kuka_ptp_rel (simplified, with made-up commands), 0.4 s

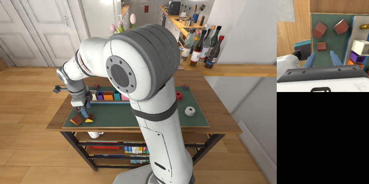R joints -37 14 106 0 60 -45, 439 281 86, 0 -1 -100, 99 -14 0, 51. Torso joints 455. Base. Head -15 42. Camera 5 129 553, 72 -19 -67, -26 -97 0

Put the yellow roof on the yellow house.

PTP_REL {A1 -0.85, A2 0.50, A3 0.42, A4 -0.11, A5 -1.12, A6 0.47}
